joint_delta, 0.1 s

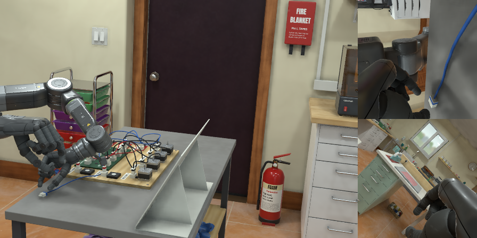R joints 143 69 -121 100 76 -37 25, 596 -355 1150, 55 0 -84, 81 25 53, 10, tips 15 29 124, 15 65 125, 6 43 74, -10 40 66, -21 39 59. L joints 102 34 -114 83 -28 95 1, 384 105 893, -27 -70 -66, 93 -36 0, 14, tips 15 -27 124, 15 -67 125, 6 -43 74, -10 -40 66, -21 -39 59. Torso joints 232. Base. Camera 962 -1250 1498, -12 96 -25, 99 13 5

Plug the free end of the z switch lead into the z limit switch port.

R502500501500502498498500t500500500i500500500m500500500r500500500l500500500 L493493484500499481487500t501499500i500500500m500500500r500500500l500500500 T499 B500500500
